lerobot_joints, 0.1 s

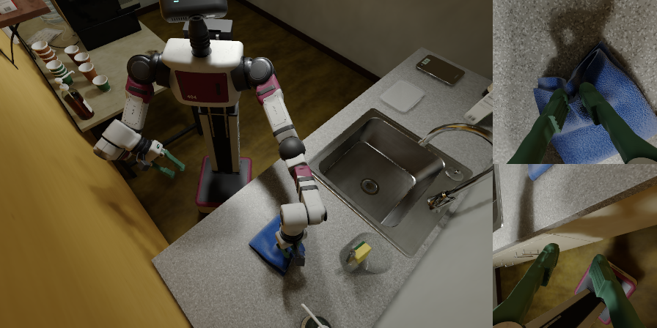R joints 37 21 114 -111 111 41, 401 -68 1076, 14 65 -75, 22 -76 -61, 38. L joints 57 34 44 -159 91 19, 619 338 973, 22 12 -97, 47 -88 0, 14. Torso joints 793. Camera 786 197 1791, -51 -3 -86, -7 100 1
{"right_j1.pos": 36.7, "right_j2.pos": 21.3, "right_j3.pos": 113.6, "right_j4.pos": -110.7, "right_j5.pos": 111.1, "right_j6.pos": 40.9, "right_grip.pos": 38, "left_j1.pos": 57.4, "left_j2.pos": 33.6, "left_j3.pos": 43.8, "left_j4.pos": -158.6, "left_j5.pos": 91.3, "left_j6.pos": 19.2, "left_grip.pos": 14, "t1.pos": 792.7}

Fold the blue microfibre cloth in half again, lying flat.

{"right_j1.pos": 36.6, "right_j2.pos": 21.3, "right_j3.pos": 113.6, "right_j4.pos": -110.7, "right_j5.pos": 111.1, "right_j6.pos": 40.9, "right_grip.pos": 38, "left_j1.pos": 57.4, "left_j2.pos": 33.6, "left_j3.pos": 43.8, "left_j4.pos": -158.6, "left_j5.pos": 91.3, "left_j6.pos": 19.2, "left_grip.pos": 14, "t1.pos": 792.7}
